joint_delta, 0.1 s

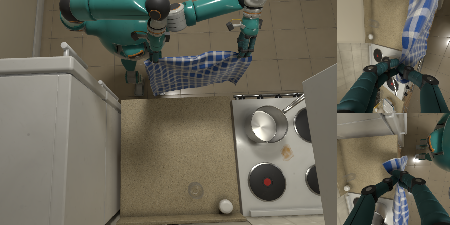R joints 170 18 -92 58 -42 105 73, 323 137 383, 22 -12 -97, -98 -5 -21, 0, tips 0 1 143, 12 5 149, -12 18 144. L joints 137 125 -61 108 -70 107 -157, 320 474 377, 61 -2 -79, -79 -6 -61, 0, tips 0 16 143, 12 3 144, -12 3 144. Torso joints 441. Camera 684 184 1152, -19 0 -98, 4 100 -1

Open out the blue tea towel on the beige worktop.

Rt500509494i500484492m500500500 Lt500479489i500515490m500517490
